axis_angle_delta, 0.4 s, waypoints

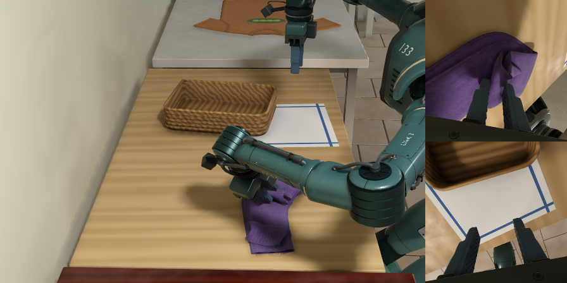R 382 -175 161, 0 0 -100, 0 -100 0, 46. L 367 252 36, -22 -61 -77, -26 -72 64, 18. Base. Camera 138 1476 758, 25 -86 -44, -96 -27 -2

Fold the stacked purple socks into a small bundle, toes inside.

right position: 0.0 0.0 0.0
left position: 1.7 4.4 0.6; rotation: 0.94 -0.34 0.06 18.7
base: 0.0 0.0 0.0
